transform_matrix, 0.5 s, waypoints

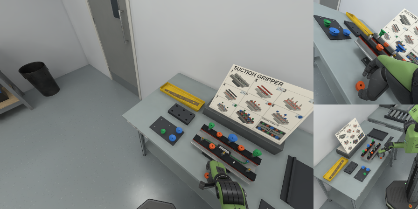R 337 -215 894, 0 0 -100, 99 -16 0, 38, tips 15 21 124, 24 73 125, 6 73 125, -10 40 66. Base. Camera 128 13 1598, 66 11 -74, 17 -99 0
matrix: 0.160 0.987 -0.002 0.337 0.987 -0.160 -0.004 -0.215 -0.004 -0.002 -1.000 0.894; gripper: 0.038; thumb: 0.015 0.021 0.124; index: 0.024 0.073 0.125; middle: 0.006 0.073 0.125; ring: -0.010 0.040 0.066
base: 0.000 0.000 0.000

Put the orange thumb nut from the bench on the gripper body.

matrix: 0.147 0.989 0.000 0.337 0.989 -0.147 -0.005 -0.215 -0.005 0.001 -1.000 0.866; index: 0.024 0.074 0.125; middle: 0.006 0.074 0.125
